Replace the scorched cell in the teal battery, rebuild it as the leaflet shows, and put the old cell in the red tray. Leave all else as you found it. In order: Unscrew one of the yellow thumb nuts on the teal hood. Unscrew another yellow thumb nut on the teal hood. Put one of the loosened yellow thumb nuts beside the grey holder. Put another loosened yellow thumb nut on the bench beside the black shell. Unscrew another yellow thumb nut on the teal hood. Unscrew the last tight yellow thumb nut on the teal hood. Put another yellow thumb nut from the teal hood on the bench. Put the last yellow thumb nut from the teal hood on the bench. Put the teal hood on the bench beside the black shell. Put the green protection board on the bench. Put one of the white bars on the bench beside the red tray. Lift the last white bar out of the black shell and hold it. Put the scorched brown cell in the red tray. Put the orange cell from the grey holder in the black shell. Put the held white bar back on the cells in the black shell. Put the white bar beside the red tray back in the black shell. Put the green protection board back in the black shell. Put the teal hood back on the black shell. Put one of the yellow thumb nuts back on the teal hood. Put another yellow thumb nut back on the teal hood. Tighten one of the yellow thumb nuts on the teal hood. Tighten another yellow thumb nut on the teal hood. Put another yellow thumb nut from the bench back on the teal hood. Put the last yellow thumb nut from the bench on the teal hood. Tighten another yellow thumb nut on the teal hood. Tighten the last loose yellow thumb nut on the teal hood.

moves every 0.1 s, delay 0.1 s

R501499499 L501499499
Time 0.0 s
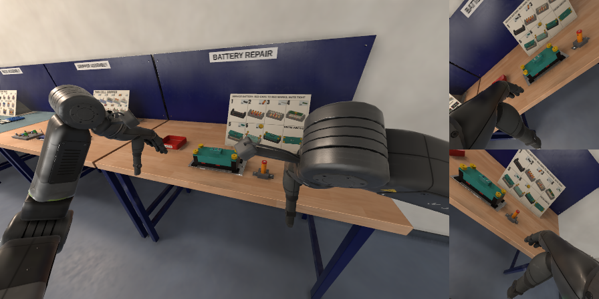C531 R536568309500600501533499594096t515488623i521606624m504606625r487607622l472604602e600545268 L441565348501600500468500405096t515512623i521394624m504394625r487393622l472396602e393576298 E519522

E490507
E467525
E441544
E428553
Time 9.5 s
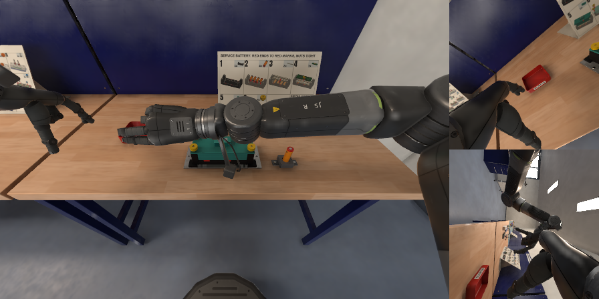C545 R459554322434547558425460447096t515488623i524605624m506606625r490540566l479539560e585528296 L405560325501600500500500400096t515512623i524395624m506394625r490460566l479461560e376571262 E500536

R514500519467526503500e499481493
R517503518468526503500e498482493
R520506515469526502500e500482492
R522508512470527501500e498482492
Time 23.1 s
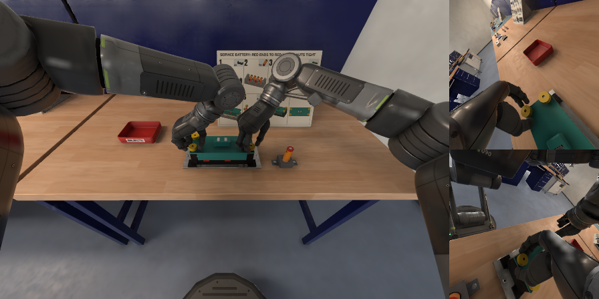C545 R522581336500600500411500454032t515523624i524570625m506570625r490541558l478540552e594540294 L475582336500600501598500482033t515478625i524430625m506430625r490458557l478459552e437508292 E500536

R498498499500555501500i500499500m500499500r500500502l500500502e530478474 L498499499500554499500t500498500l500501504e459496487
R498498499500550501500r500500502l500500502e520470477 L499499499500549500500r500500502l501501504
R499498499500544501500 L499499499501543500500m501500500r500500502l500500502
R499499499500541501500r500500502 L499500499500540499500r500500502l500500502e462510489
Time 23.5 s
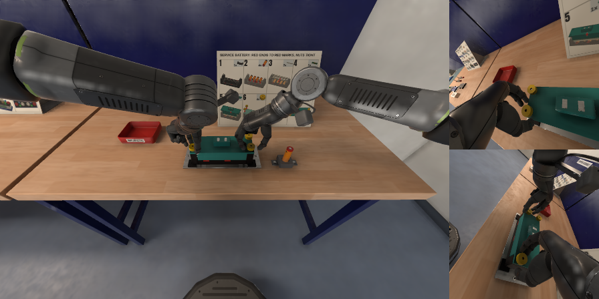C545 R522580337500600500404500529035t515522624i524572625m506572625r490540563l478539556e607531284 L476582336501600501558500418034t515478625i524429625m506429625r490459562l478461558e421506287 E500536

R499498499501540501500r500500502l501500502 L499499500500540499500r500500502l500500501
R499498498500540500500 L499499499500539500500r500500502
R499499498500541500500e484477500 L499500499500540500500r500500502e467516488
R499499499500543500500r500500501l500500501e484493509 L500499500500542499500
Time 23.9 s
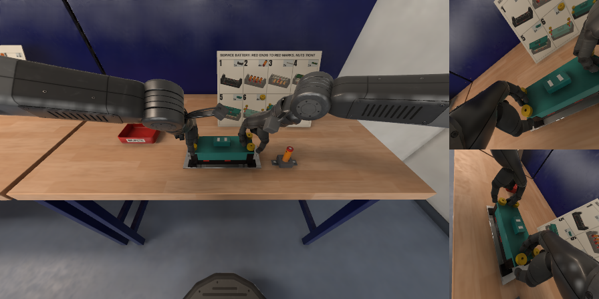C545 R523581337500600500436499577034t515522624i524572625m506571625r490540565l479539558e606518279 L476582336501600500503500400034t515478625i524429625m507429625r490460565l478461559e405511283 E500536

R500499500500544500500l500500501e482503516 L500500500500543499500
R501500501500543500500 L500500500500541500500
R501500501500542500500 L500499500500541500500
R500500500500540500500m500502501 L500499499500540499500
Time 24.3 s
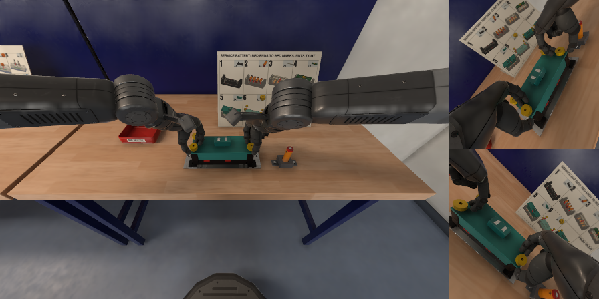C545 R524580337499600501493499600033t515522624i524572625m507569625r490540566l479539559e598516284 L477583336501600499445500417034t515478625i524429625m507429625r490459566l478461559e394519279 E500536

R500499499500541500500e462489513 L500499499500541499500
R500499498499542499500 L499499499500541500500
R500499498499544499500e457493512 L500499499501544500500
R500499498499549500500e454493510 L501499499501549500500
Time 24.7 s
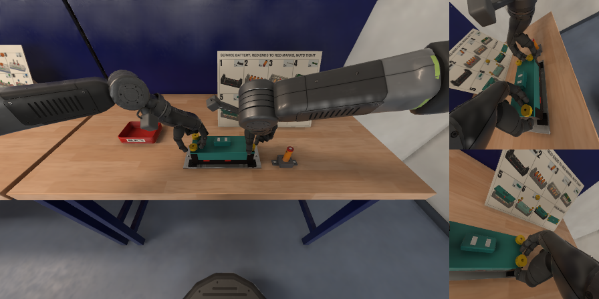C545 R524580337500600501550499587035t515522624i524572625m506571625r490540566l479539559e584511289 L477583335501600498408500461034t515478625i524429625m507429625r490459566l478461559e392530282 E500536

R501499499500553500500 L501499499500553500500
R500499499500556500500e460507511 L501499499500556500500
R501500498499556500500 L501500499500557500500
R501499498499556500500e468513509 L502500499500557501500e551504526
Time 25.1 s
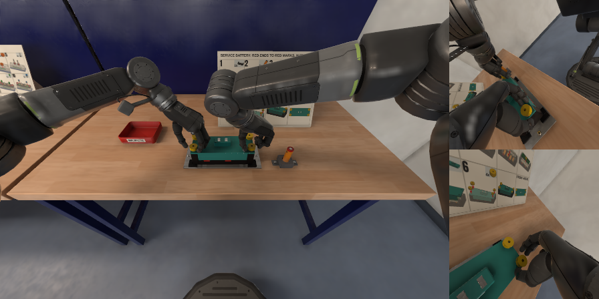C545 R525581336501600501596499528035t515522624i524572625m507571626r490540566l479539559e566511293 L476583335500600499406501535034t515478625i524429625m507429625r490459566l478461559e402539292 E500536

R500499499500551500500e471508505 L502499498500552501500
R500499499500531500500 L502498498500532501500
R500499499500511500500 L500498498500512501500
L500499499
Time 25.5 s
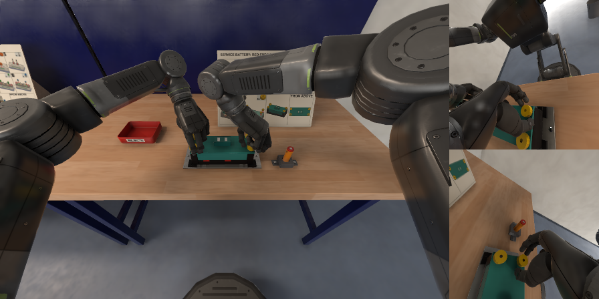C545 R524580334501600500593499462035t515522624i524572625m507571626r490540566l479539559e555514295 L476582334500600498449502586034t515478625i524429625m507429625r490459566l478461559e419540300 E500536

L500499499
R501499499
R501499499
L501500499501500501500
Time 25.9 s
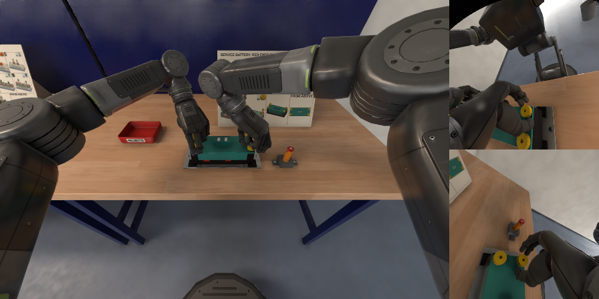C545 R524580335501600500592499461035t515522624i524572625m507571626r490540566l479539559e555515296 L476582335500600498450501587034t515478625i524429625m507429625r490459566l478461559e420540300 E500536

L501500499
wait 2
Rt500503500i500498500m500496499 Lt500496500i500504500m500504500
Rt500504500i500496500m500495499 Lt500494500i500505500m500505500
R501499498t500504500m500495500 Li500505500m500505500
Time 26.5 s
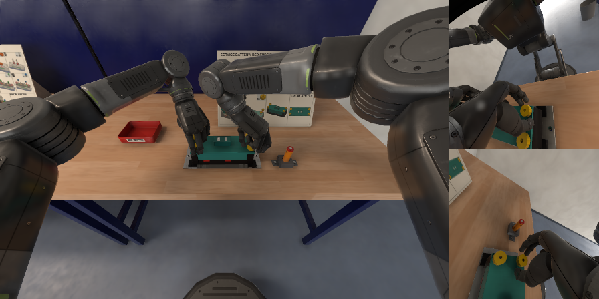C545 R524580335501600500592499461034t515522624i524571625m507571625r490540566l479539559e555515296 L476583335499600499450500587033t515477625i524429625m507429625r490459566l478461559e420540300 E500536

Rt500504500i500496500m500496500 Lt500495500i500506500m500505500
Rt500503500i500496500m500496500 L501498499t500495500i500505500m500505500
Rt500503500i500496500m500495500 Lt500500499i500506500m500505500
Rt500499500i500496500m500496500 Lt500498499i500501499m500501499
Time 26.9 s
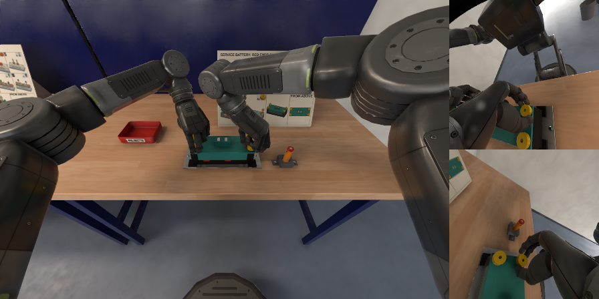C545 R524580334501600500592499461024t515527624i524566625m506565625r490540566l479539559e556515296 L476583335499600499450500587021t515472625i524436626m507435626r490459566l478461559e420540300 E500536

R501499499500497500500t500498500i500496500m500501500 L500499499500496500500t500490498i499504499m499504498r500500499l501500499
R501499499500477500500i500496500m500501500 L500499499500477500500t501481495i499507498m499507497r500500497l501500497
R501499499500456500500i500496500e515484491 L500498499500456500500t502476493i498510497m499511496e461499484
R500498498500446500500t501508499i499498499m500496499r500500499 L500498499500446500500t502478492i498511496r500500497
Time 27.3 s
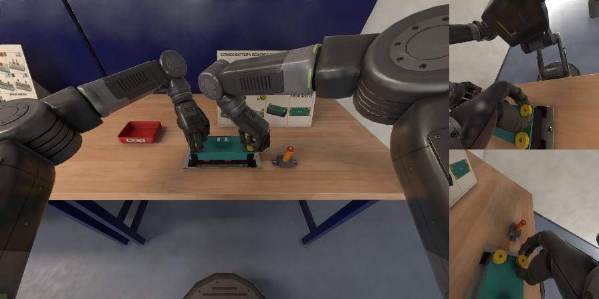C545 R524581335501600500597499474023t515525624i524562625m507564625r490540566l479539559e557513295 L476583335499600499439500579019t515470625i524437626m506436625r490459565l479461558e416540299 E500536

R500498498500443500500t501516496i499495498m499492497r500500497l500500497 L501498499501443499500m500512495r500500497l501500497e454493473
R501498499500445501500t502522493i498491496m499489495l501500497 L502498499501444499500i498511496
R501498499500446501500t501519494i498489496m499490496r500500497e540492487 L502498500500445499500t504479493r500500497e468482472
R501498499501451500500t501519494i498488496r500500497l501501498 L502498500500451499500r500500497l500500498e479474476
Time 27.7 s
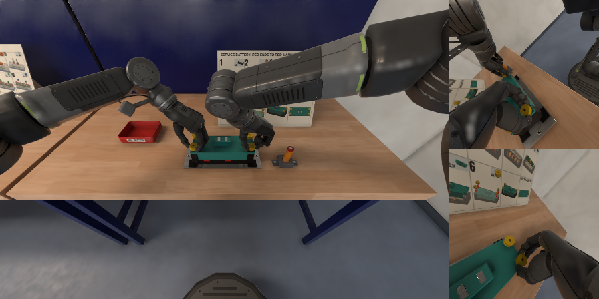C545 R525580335501600500585499552018t516529624i524563625m506561625r490540564l479539557e570507290 L477583335499600499401500511017t514469624i524438625m506436625r490460561l479461555e398537288 E500536

R501498499501456500500l500500498 L502498500501455500500
R501498499500459500500t500519494r500500497l500500498 L502498499500458500500
R501499499500461501500i499487496r500500497l500500498e538510490 L502498499500460499500i498510497m499510496r499499498l500499499e504468489
R501498499500461501500 L502498499500460499500
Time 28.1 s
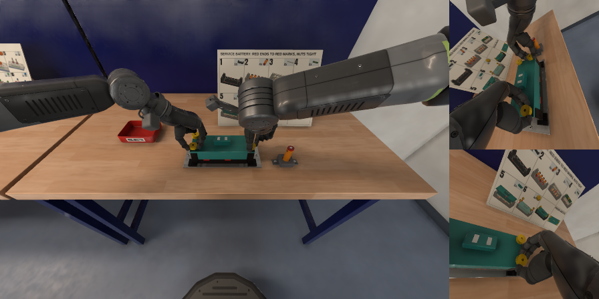C545 R524580336501600501534499594018t516529624i523563625m506561625r491540561l479539555e586507285 L477582335500600499416500447017t515470624i524439625m507437625r491460558l479461553e392525280 E500536

R502498499500461500500t500516495i499489497m500492497r499501497l500501498 L501498499500460500500
R502499499500459500500t500519494i498489496m500491496l500501498e533518489 L501498500500459501500r500499499l500499499e516490508
R501498499500458500500 L501498500500457501500e515504516
R501498499500458500500i497488496r500501499l500501499 L500499500500456500500
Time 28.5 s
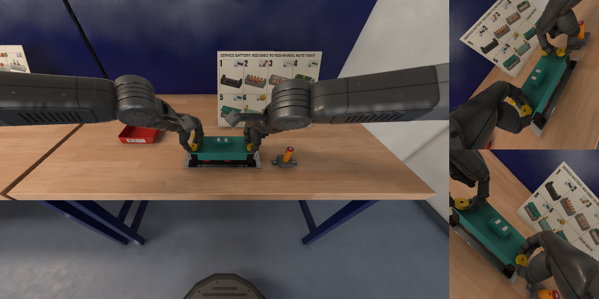C545 R523580337500600501477499597017t516529624i524563625m506561625r490541558l479540552e600514281 L477583336502600499459500409017t514470624i524439625m506437625r490459557l478460552e396516279 E500536

R501498499500459501500l500501499 L500499500500458500500r500498499l500499499
R502498499500461501500 L500499500500460501500
R502498499499461501500r500501499 L500499499500460502500
R501498499499460500500 L500498499500459501500e541490515
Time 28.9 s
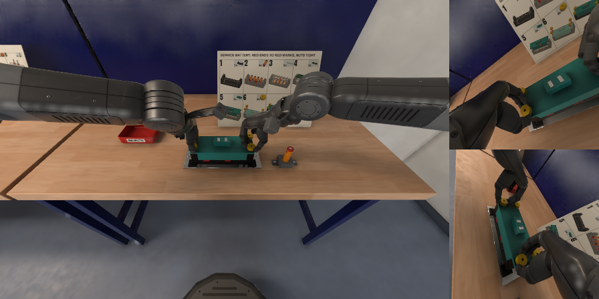C545 R523580337499600502425499567017t516530624i523563626m506561625r490542557l478542551e608524280 L477583336503600500518500402017t514470624i524439625m506437625r490457556l478458551e407514285 E500536

R501498499499459500500 L501498499500458501500
R501498499499455500500 L500498499499454501500e545491511
R501499499499449500500t499517494i499486495r500501500 L500498499499449500500
R501498499499444500500 L500498500499445501500t505478493e544504513
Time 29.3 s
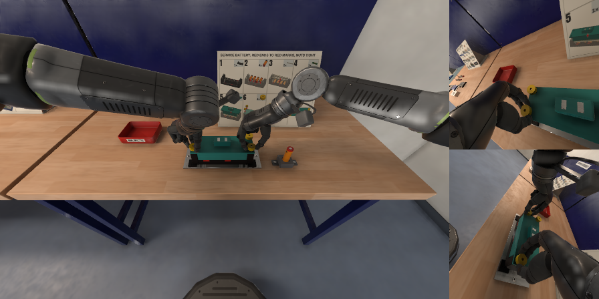C545 R522580337499600501401499512017t516530624i523564626m506561625r490542556l478542551e606535286 L477582336502600501572500431017t514470624i524438625m506437625r490457556l478458551e424510290 E500536

R501498499499443499500 L500498500499443501500
R501498498499442499500e447504527 L500498499499442500500
R501499497499444499500 L500500498499445500500e529512509
R501498498499460499500 L500499498499461500500e521504503
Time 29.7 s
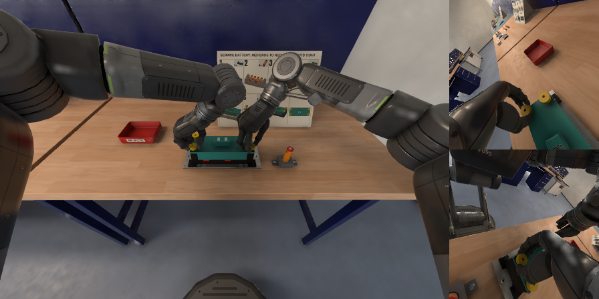C545 R521580336499600501423499436017t514530623i525563625m506562625r490543556l478542551e589540297 L476582337500600502600500504017t515470624i524438625m506437625r490457556l478458551e439513295 E500536

R501498498 L501499499500483500500
R501497498500497499500t501515496i497489497
Rt501517495i497489496m500489496
Rt501515496i498491497m500491497 Lt503481494i498510497m500509497
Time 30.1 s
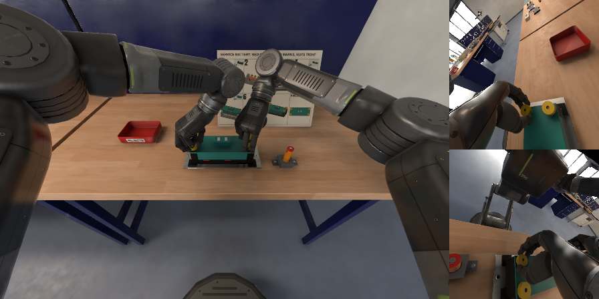C545 R522580335499600500450499414017t513530624i525562625m506562625r490543556l478542551e580540300 L476582336499600502592500539017t516469624i524438625m506437625r490457556l478458551e444514296 E500536

Rt501507499i500496499m500496499 L500498498t501492498i499504499m500504499
R501498498t500500499i501500500m500501500 Lt500501500i500499500m500499500
Rt500499500i500501500 Lt500501500
R501498498499502499500t500498499i500502499m500502499 L500499499500501500500t500501500i500498500m500498500
R501499499499519499500t500498500i500502500m500502500 L500499499500519500500t500502500i500498500m500498500
R500500499500541500500t500496500i500505500m500505500e536500487 L500499499500541500500t500504500i500495500m500496500e488487492
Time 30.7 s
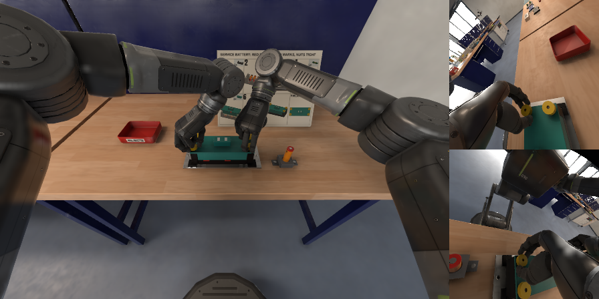C545 R522580335499600499449499414021t513528624i525563625m505564625r490543556l478542551e580540300 L476582336499600501592500538021t515472625i524436626m506435626r490457556l478458551e444514296 E500536

R501499498500553500500t501495501i499507501m500507500r500500503l500499501 L500498498500553500500t500508499i500493499m500492499r500501502l500501501
R501498498500557500500i499506500m501507499r500499504l501498505e548494475 L500498498500556500500t500506500i500495500m500495500r500502506l501502505
R499499499500557501500m501503500r500496505l500498504 L499499499500556500500t500503500r500502504l500502504
R498499499500556501500t501499500r500498506l501498504e536483472 L499499499500555500500r500502507l501501506e461493487
